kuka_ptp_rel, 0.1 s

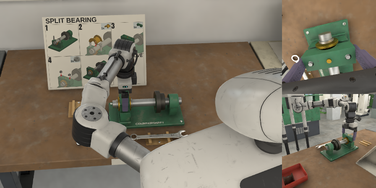R joints -41 98 94 82 -98 -87 -113, 830 1 980, 0 0 -100, 96 -29 0, 102. Torso joints 690. Camera -80 343 1908, 67 -30 -68, -39 -92 3

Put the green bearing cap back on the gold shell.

PTP_REL {A1 0.21, A2 -0.17, A3 0.10, A4 -0.17, A5 0.14, A6 0.10, A7 -0.03}
GRIP(92.0)
